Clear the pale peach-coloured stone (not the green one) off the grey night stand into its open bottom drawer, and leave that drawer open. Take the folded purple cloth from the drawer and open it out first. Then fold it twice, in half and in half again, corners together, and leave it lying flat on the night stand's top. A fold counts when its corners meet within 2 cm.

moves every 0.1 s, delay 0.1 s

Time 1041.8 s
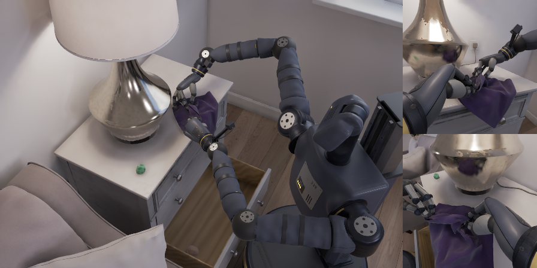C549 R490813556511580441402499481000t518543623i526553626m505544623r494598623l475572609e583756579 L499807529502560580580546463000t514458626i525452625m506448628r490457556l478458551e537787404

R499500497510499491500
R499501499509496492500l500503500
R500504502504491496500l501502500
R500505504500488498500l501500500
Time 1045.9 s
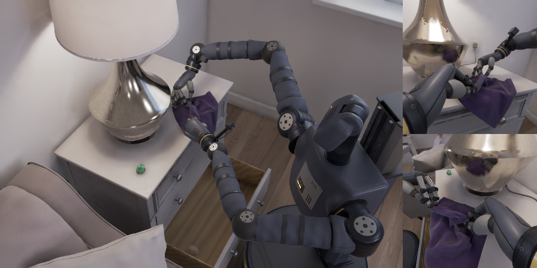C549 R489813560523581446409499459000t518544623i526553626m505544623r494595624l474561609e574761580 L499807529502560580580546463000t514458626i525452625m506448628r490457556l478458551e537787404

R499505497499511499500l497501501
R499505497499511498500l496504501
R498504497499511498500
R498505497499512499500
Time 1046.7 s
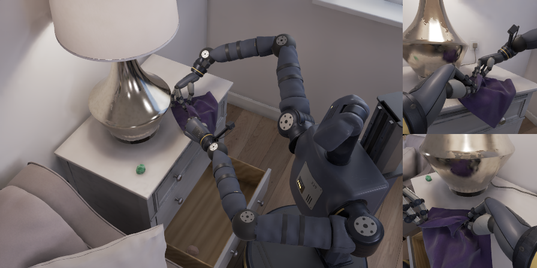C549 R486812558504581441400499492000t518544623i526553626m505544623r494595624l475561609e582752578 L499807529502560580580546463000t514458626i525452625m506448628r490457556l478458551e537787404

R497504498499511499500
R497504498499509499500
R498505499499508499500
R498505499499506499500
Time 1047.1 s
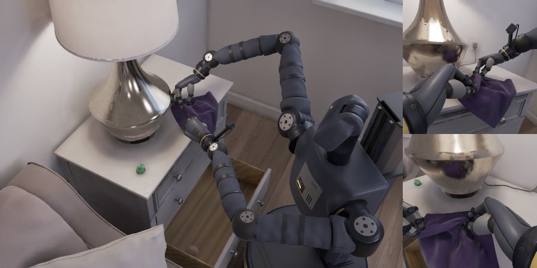C549 R485812557495581441400498506000t518544623i526553626m505544623r494594624l475561609e585748576 L499807529502560580580546463000t514458626i525452625m506448628r490457556l478458551e537787404

R499504499
hold
hold
R499499500
R499495500499499499500
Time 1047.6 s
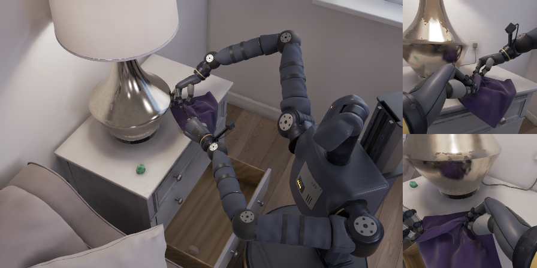C549 R485812557493581442401498510000t518544623i526553626m505544623r494594624l475561610e585746576 L499807529502560580580546463000t514458626i525452625m506448628r490457556l478458551e537787404

R501495501499494499500l499500499e494497498
R503496502499489500500
R503497502499487500500
R504498502500486499500
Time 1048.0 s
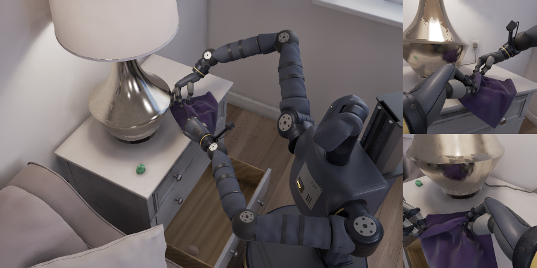C549 R485811557499580441400500501000t518544623i526553626m505544623r493595624l473562609e583746575 L499807529502560580580546463000t514458626i525452625m506448628r490457556l478458551e537787404

R504498501500486499500
R504498501499487500500
R504499502499487500500
R503500503500486500500
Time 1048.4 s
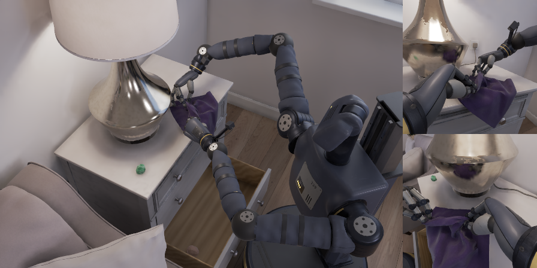C549 R487810558512580441402500481000t518544623i526553626m505544623r493595624l473562609e579751577 L499807529502560580580546463000t514458626i525452625m506448628r490457556l478458551e537787404

R503500503500486499500
R503500503500487499500
R503500502500487500500
R503500502500487500500
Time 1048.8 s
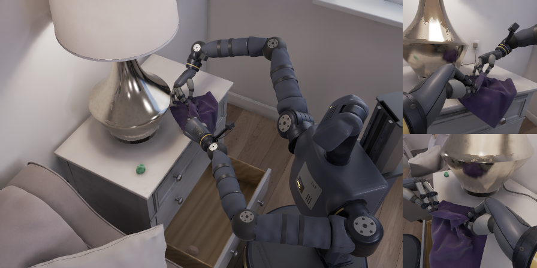C549 R489810560524580445408501461000t518544623i526553626m505544623r493595624l473562609e573756578 L499807529502560580580546463000t514458626i525452625m506448628r490457556l478458551e537787404

R502501501500492499500
hold
hold
R500499500
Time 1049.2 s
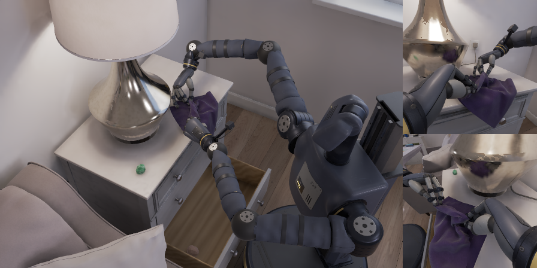C549 R490810560531580448413501450000t518544623i526553626m505544623r493595624l473562609e570760579 L499807529502560580580546463000t514458626i525452625m506448628r490457556l478458551e537787404

hold
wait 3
Rr497503499
Rr495514497
Rr495514497
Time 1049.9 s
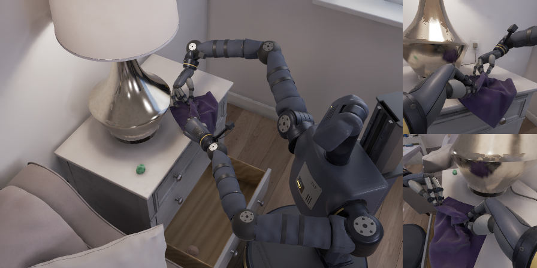C549 R490810560531580448413501450000t518544623i526553627m505544623r492595624l473562609e570760579 L499807529502560580580546463000t514458626i525452625m506448628r490457556l478458551e537787404

Rr497512497
Rr499506498
hold
hold
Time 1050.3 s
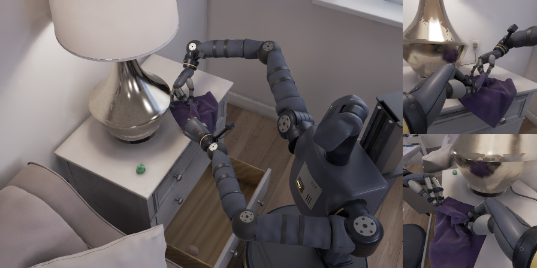C549 R490810560531580448413501450000t518544623i526553627m505544623r487611620l473562609e570760579 L499807529502560580580546463000t514458626i525452625m506448628r490457556l478458551e537787404

hold
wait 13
R502502499501498502500
R502504499503496504500
R502504499503497503500
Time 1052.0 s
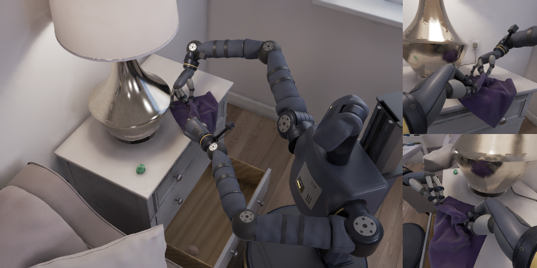C549 R491811560531581450414500448000t518544623i526553627m505544623r487612620l473562609e570760579 L499807529502560580580546463000t514458626i525452625m506448628r490457556l478458551e537787404

R501504499
hold
R500502500
hold
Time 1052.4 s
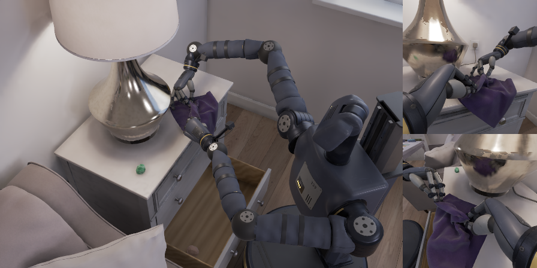C549 R491812560530582452415500447000t518544623i526553627m505544623r487612620l473562609e570760579 L499807529502560580580546463000t514458626i525452625m506448628r490457556l478458551e537787404

hold
Rl499500501
R500502500
R500504500
R500505499
R501505499l498502500
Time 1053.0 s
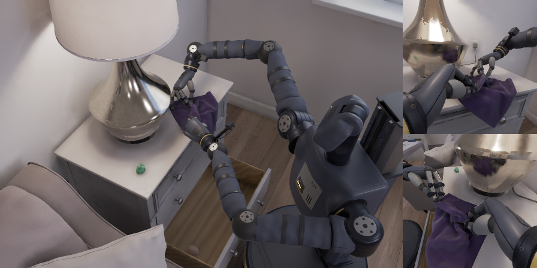C549 R491813560529583452415499447000t518544623i526553627m505544623r487612620l474561609e570760579 L499807529502560580580546463000t514458626i525452625m506448628r490457556l478458551e537787404

R501506499r499501500
Rr498501500l497504500
R501506499l497505501
Rr496500501l496506501
R501507499
hold
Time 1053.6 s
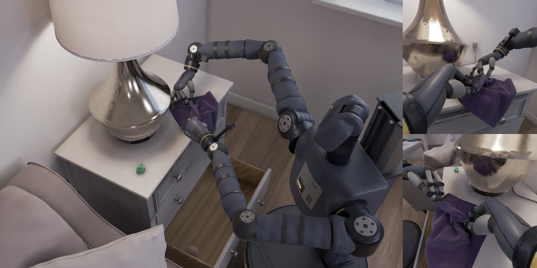C549 R491813560528583452415498447000t518544623i526553627m505544623r488613620l475562609e570760579 L499807529502560580580546463000t514458626i525452625m506448628r490457556l478458551e537787404

R500507499
hold
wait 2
R500508499501499496500
R500508498502499495500
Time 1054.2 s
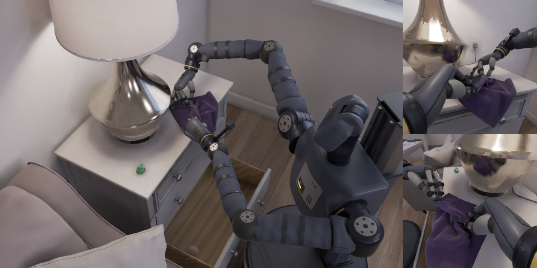C549 R491813560528583452415498447000t518544623i526553627m505544623r488614620l474564609e571760579 L500807529502560580580546463000t514458626i525452625m506448628r490457556l478458551e537787404

Rr499499500l498498500
R500508498500501497500r498499499l499496500
R499508498500505497500r497500499l499494500
R500508497500507496500r494499499l499495501
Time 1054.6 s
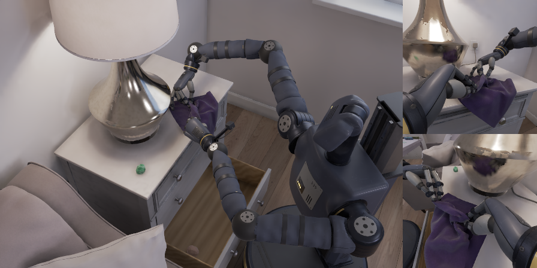C549 R490813560527584453414499449000t518544623i526553627m505544623r489613619l475562609e571760579 L499807529502560580580546463000t514458626i525452625m506448628r490457556l478458551e537787404

R501508497500507496500r492499500l498496501
R500508498500508497500r492498501l496500501
R499509499500509497500
R499509499500509496500
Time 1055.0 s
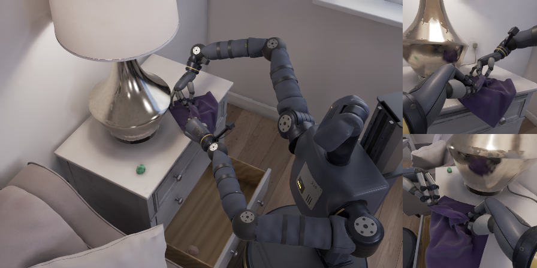C549 R489813559522584450409499459000t518544623i526553627m505544623r488613618l476558609e573756578 L500807529502560580580547463000t514458626i525452625m506448628r490457556l478458551e537787404

R499509499500508496500
R500509499500507497500
R500509500
hold
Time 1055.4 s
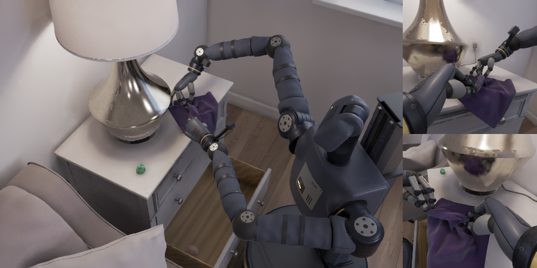C549 R489813558516584448405499468000t518544623i526553627m505544623r487614618l476558609e576753578 L500807529502560580580547463000t514458626i525452625m506448628r490457556l478458551e537787404

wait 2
R501510501
R501511501500501495500
hold
R500511500499502496500r499498502l496505500
R499511500499505496500r498497503l497505499
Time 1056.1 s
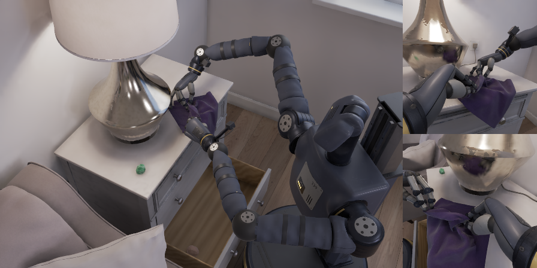C549 R489813558516584448405499469000t518544623i526553627m505544623r488614618l476558609e576753577 L500807529502560580580547463000t514458626i525452625m506448628r490457556l478458551e537787404

R499510499499508495500r496495504l498505499
R499509498499509495500r492494504l497507500
R498510499500508496500r492494503l496509502
R498510500500508496500r492496501l495505502
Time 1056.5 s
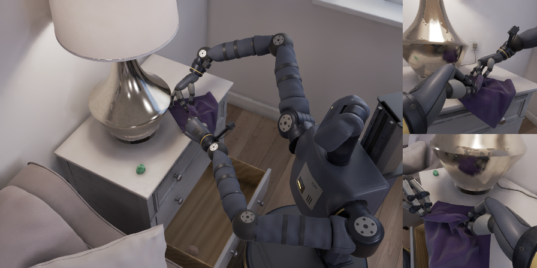C549 R488813557511583446402499479000t518544623i526553627m505544623r492612621l476564608e579750577 L500807529502560580580547463000t514458626i525452625m506448628r490457556l478458551e537787404

R498510500500509496500
R498510500499509496500r494502498l496497501
R499510500499507495500r491503498l495495501
Rr491505497l495493501
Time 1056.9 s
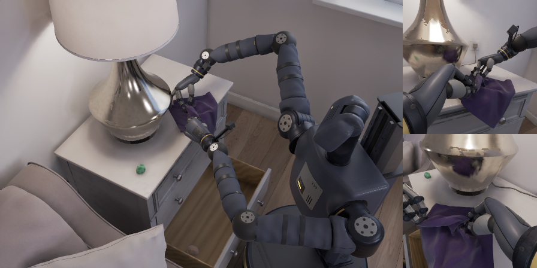C549 R487813557504583445400499491000t518544623i526553627m505544623r491612620l477564609e581747576 L500807529502560580580547463000t514458626i525452625m506448628r490457556l478458551e537787404

R502511500499501496500r491504498l495493501
R502511500r491502500l495495500 L499501501
Rr492497503l494500500
hold
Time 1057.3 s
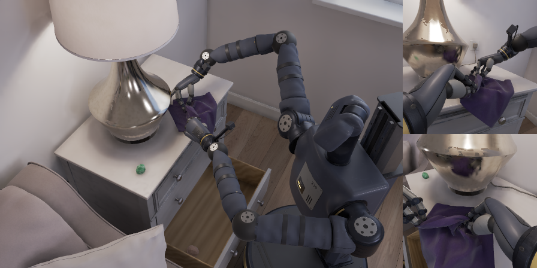C549 R487813557504584445400499492000t518544623i526553627m505544623r488617617l478558609e581747576 L500807529502560580580547463000t514458626i525452625m506448628r490457556l478458551e537787404

hold
Rr499493503l496507500
Rr498490503
R501510500r497489504l497509501
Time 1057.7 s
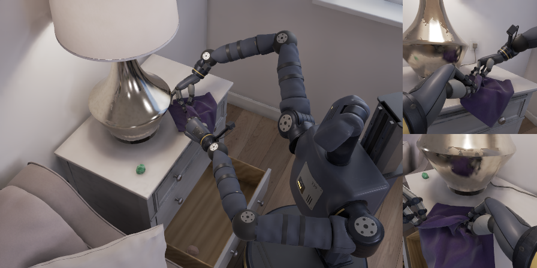C549 R487814557503584445400499493000t518544623i526553627m505544623r489617618l477560608e581747576 L500807529502560580580547463000t514458626i525452625m506448628r490457556l478458551e537787404

Rr494486505l496511502
Rr493485505l494508502
Rl492505502 Lr500502504
Lr500501506
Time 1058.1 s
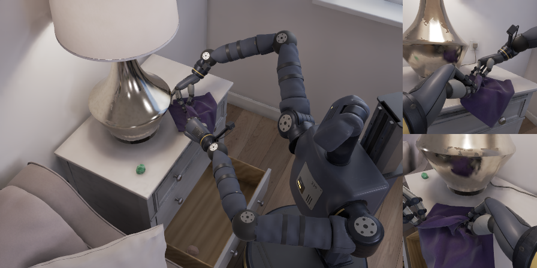C549 R486813557503584445400499493000t518544623i526553627m505544623r488616618l477566609e581747576 L499807529502560580580547463000t514458626i525452625m506448628r490457556l478458551e537787404

Lr500501506
R502511500 Lr498500507
Lr498500507
Lr499500507
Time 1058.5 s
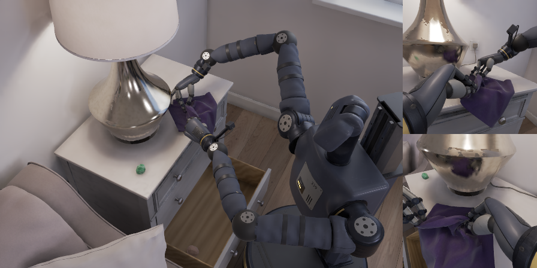C549 R486813557503584445400499493000t518544623i526553627m505544623r488615619l476566609e581747576 L499807529502560580580547463000t514458626i525452625m506448628r489459564l478458551e537787404

Lr500499507
Lr500498507
Lr500498507
Lr500497507
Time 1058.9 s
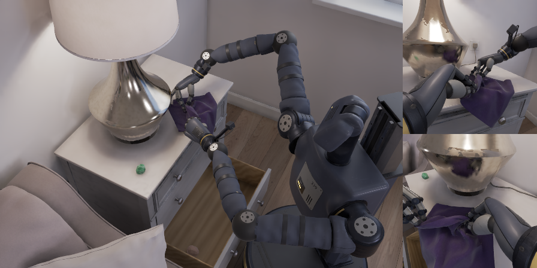C549 R486813557503584445400499493000t518544623i526553627m505544623r488615619l476566609e581747576 L499807529502560580580547463000t514458626i525452625m506448628r489458573l478458551e537787404

Lr500497507
Lr500496507
Lr500496507
Lr500495507
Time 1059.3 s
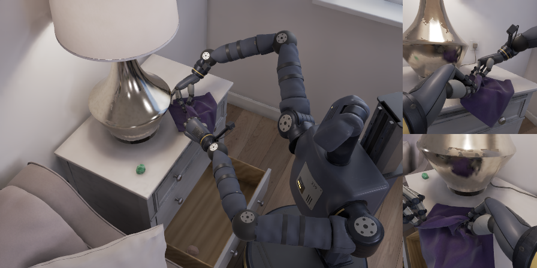C549 R486813557503584445400499493000t518544623i526553627m505544623r488615619l476566609e581747576 L500807529502560580580547463000t514458626i525452625m506448628r489454583l478458551e537787404

Lr499495507
L498502501r500494507
L497502502r500496506
L498502502r500497505
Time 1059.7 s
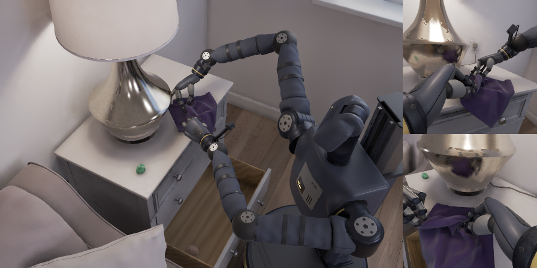C549 R486813557503584445400499493000t518544623i526553627m505544623r488614619l476566609e581747576 L499807529502560580580547463000t514458626i525452625m506448628r488447592l478458551e537787404

Lr500498504
Lr500499504
Lr500499504
Lr500499504
Lr500499504
Lr500499504
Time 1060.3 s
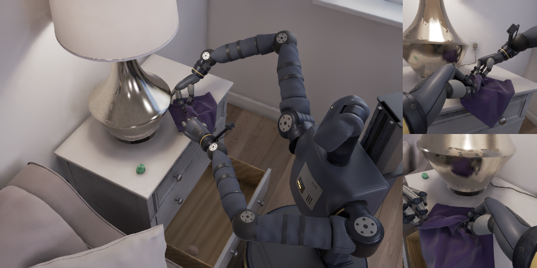C549 R486813557503584445400499493000t518544623i526553627m505544623r488614619l476566609e581747576 L499807529502560580580547463000t514458626i525452625m506448628r488444601l478458551e537787404

Lr500498504
Lr500498504
Lr500498504
Lr500498504
Lr500498504
Lr500497504
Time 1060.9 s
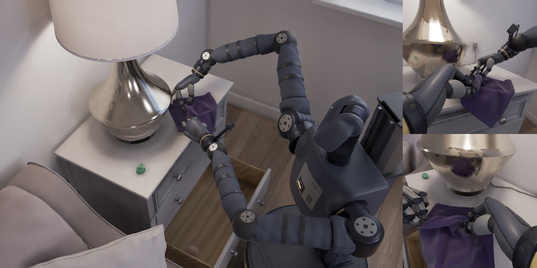C549 R486813557503584445400499493000t518544623i526553627m505544623r488614619l476566609e581747576 L499807529502560580580547463000t514458626i525452625m506448628r488440609l478458551e537787404

Lr500497503
Lr500497503
Lr500497503
Lr500497503
Lr500497503
Lr500497503
Lr500497503
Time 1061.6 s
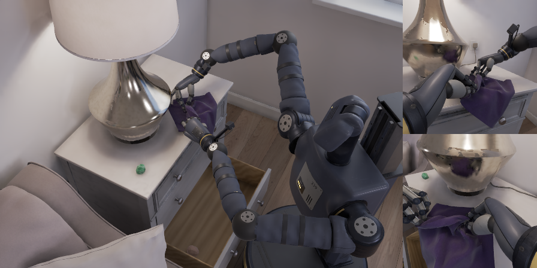C549 R486813557503584445400499493000t518544623i526553627m505544623r488614619l476566609e581747576 L499807529502560580580547463000t514458626i525452625m506448628r488434616l478458551e537787404

Lr500497503
Lr500497503
Lr499496502
Lr499497502
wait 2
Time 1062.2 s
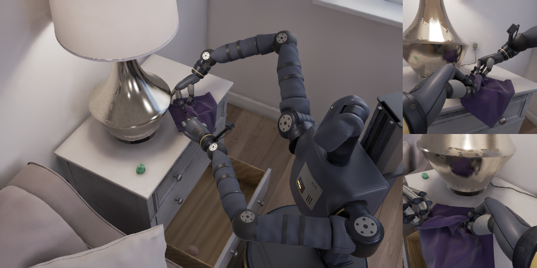C549 R486813557503584445400499493000t518544623i526553627m505544623r488614619l476566609e581747576 L499807529502560580580547463000t514458626i525452625m506448628r487427622l478458551e537787404

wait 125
L497502499500499499500
L495502497500499497500
L494502497501499496500
L493501497501499497500
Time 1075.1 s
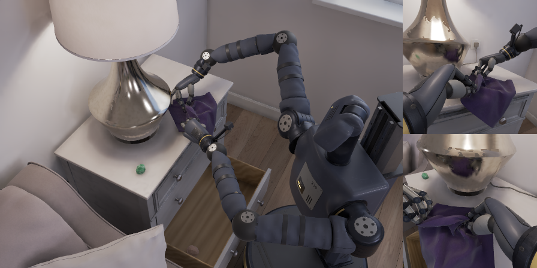C549 R486813557503584445400499493000t518544623i526553627m505544623r488614619l476566609e581747576 L498807528503560580582545464000t514458626i525452625m506448628r487427622l478458551e537787404

L494501497501499497500
L494502497501499497500
L494504497
L494506497
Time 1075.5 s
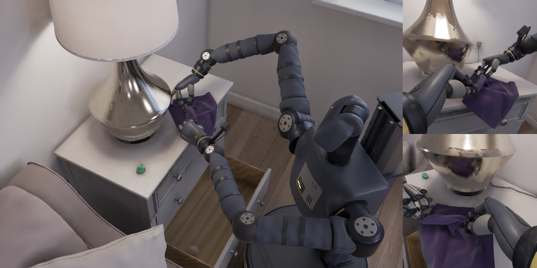C549 R486813557503584445400499493000t519544623i526553627m505544623r488614619l476566609e581747576 L496807526504558581584542466000t514458626i525452625m506448628r487427622l478458551e537787403

L494507498
L495506498
L496504499
hold
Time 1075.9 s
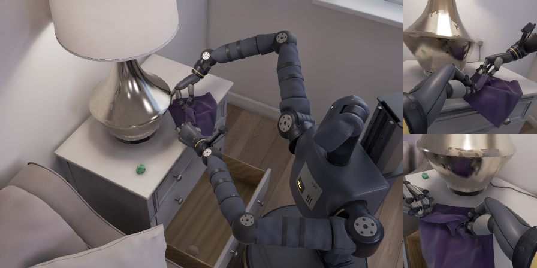C549 R486813557503584445400499493000t519544623i526553627m505544623r488614619l476566609e581747576 L494810525504558581584542466000t514458626i525452625m506448628r487427622l478458551e537788402

hold
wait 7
L499501501500500499500
hold
hold
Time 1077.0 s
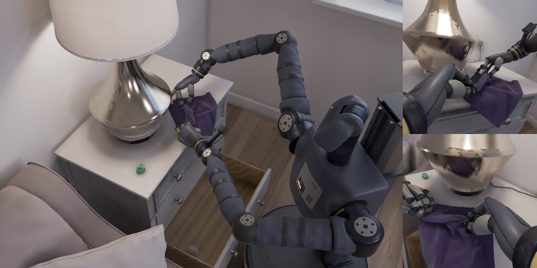C549 R486813557503584445400499493000t519544623i526553627m505544623r488614619l476566609e581747576 L494810525504558581584541466000t514458626i525452625m506448628r487427622l478458551e537788402

L499502501
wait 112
L498502502
L498502504
L498502505
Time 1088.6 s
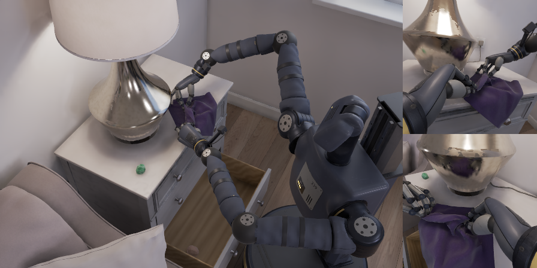C549 R486813557503584445400499493000t519544623i526553627m505544623r488614619l476566609e581747576 L494810525504558581584541466000t514458626i525452625m506448628r487427622l478458551e537788402

L498502505
L498503504
L498503503
L498503503
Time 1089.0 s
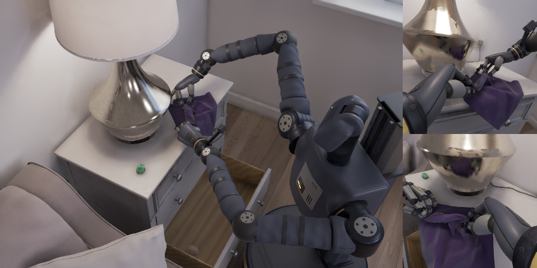C549 R486813557503584445400499493000t519544623i526553627m505544623r488614619l476566609e581747576 L493810527504558581584541466000t514458626i525452625m506448628r487427622l478458551e537788404

L499503503
hold
hold
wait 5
L498503500
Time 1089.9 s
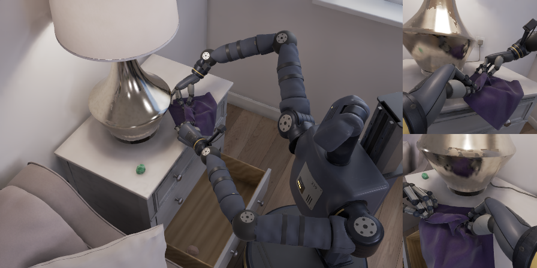C549 R486813557503584445400499493000t518544623i526553627m505544623r488614619l476566609e581747576 L493811527504558581584541466000t514458626i525452625m506448628r487427622l478458551e537789405

L498505499
L499505500
L499505501
L499505501
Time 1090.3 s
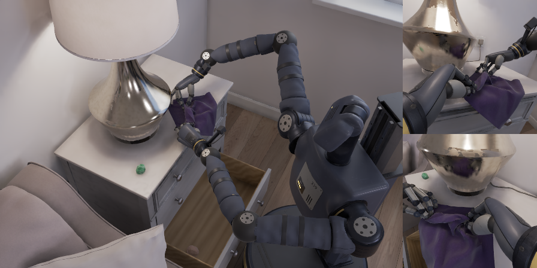C549 R486813557503584445400499493000t518544623i526553627m505544623r487614619l476566609e581747576 L493812527504558581584541466000t514458626i525452625m506448628r487427622l478458551e537790404

L499505501
Le500497500
hold
hold
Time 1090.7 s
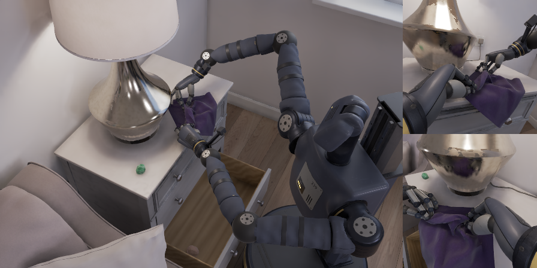C549 R486813557503584445400499493000t518544623i526553627m505544623r488614619l476566609e581746576 L493813527504558581584541466000t514458626i525452625m506448628r487427622l478458551e538790404

L499502501
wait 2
L499502501
L499503501
hold
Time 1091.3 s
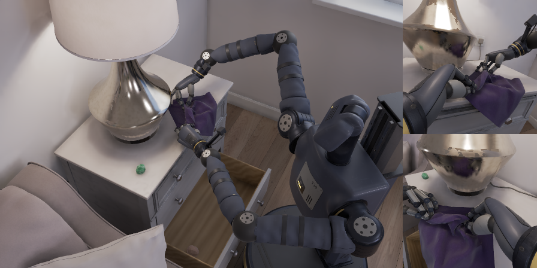C549 R486813557503584445400499493000t519544623i526553627m505544623r488614619l476566609e581746576 L493813527504558581584541466000t514458626i525452625m506448628r487427622l478458551e538790404

L498503501
hold
L499503501
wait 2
L499504501
hold
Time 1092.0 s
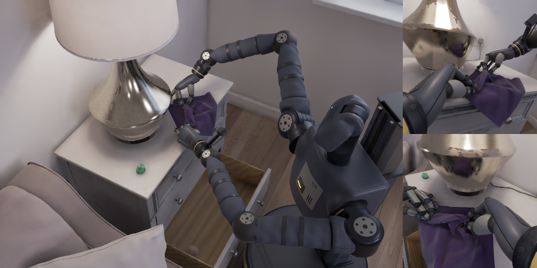C549 R486813557503584445400499493000t519544623i526553627m505544623r487614619l476566609e581746576 L493814527504558581584541466000t514458626i525452625m506448628r487427622l478458551e538790404

L498503501499499499500
hold
hold
hold
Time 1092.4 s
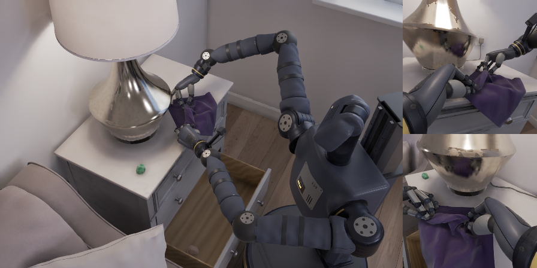C549 R486813557503584445400499493000t519544623i526553627m505544623r487614619l476566609e581746576 L493814527504558581585541466000t514458626i525452625m506448628r487427622l478458551e538790405

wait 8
L500499501
L500496500
L500493500500501500500
L501492501
L503494503500501501500
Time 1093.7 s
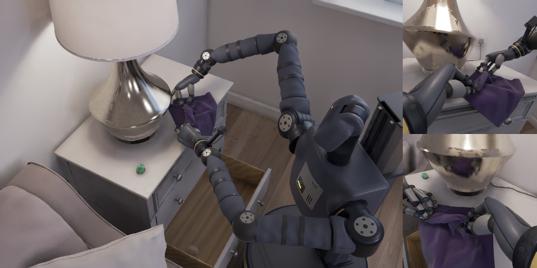C549 R486813557503584445400499493000t519544623i526553627m505544623r487614619l476566609e581746576 L494812526504558581585541466000t514458626i525452625m506448628r487427622l478458551e537788404

L505496504499501502500
L507497504499501503500
L507497504499501504500
L506498504499501503500
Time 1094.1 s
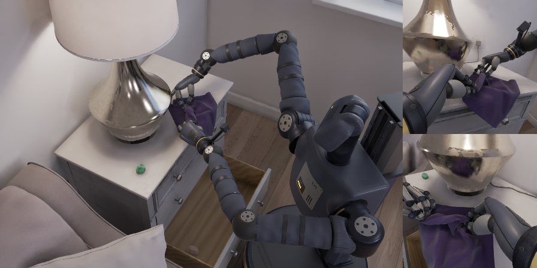C549 R486813557503584445400499493000t519544623i526553627m505544623r487614619l476566609e581746576 L496809527504559581583543464000t514458626i525452625m506448628r487427622l478458551e537787404

L506498504499501503500t506462481
hold
L500501502
hold
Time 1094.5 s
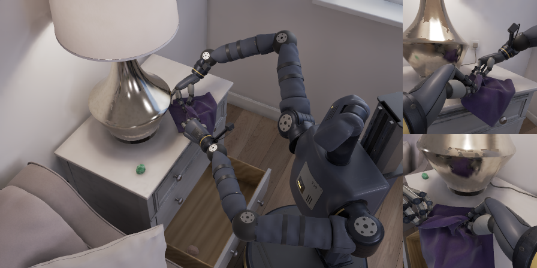C549 R486813557503584445400499493000t519544623i526553627m505544623r487614619l476566609e581746576 L499808528502560580580547463000t514458626i525452625m506448628r487427622l478458551e537787404

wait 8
R502509500
R502506500
R503503501
R505501501
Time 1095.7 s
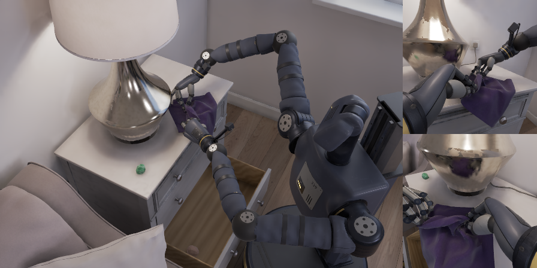C549 R486813557503584445400499493000t519544623i526553627m505544623r487613619l475567610e581746575 L499808529502560580580547463000t514458626i525452625m506448628r487427622l478458551e537787404

R506501503498495496500r501501500l500491498
R507502505497489496500r502505499
R507502505497487496500r504507498
R506501505497487497500r503506498
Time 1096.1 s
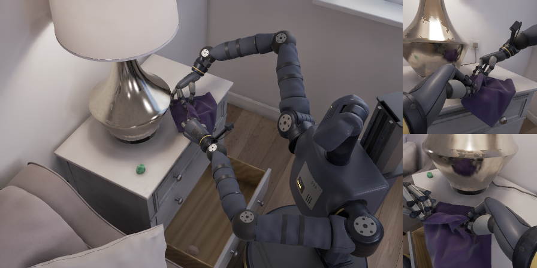C549 R489812558510582444401501485000t518544623i526553627m505544623r487613620l473561609e580747576 L499808529502560580580546463000t514458626i525452625m506448628r487427622l478458551e537787404

R506499504497487497500r501501499
R506499504497488498500r498497501
R503500503498493499500r497496501
R501500501r498497501
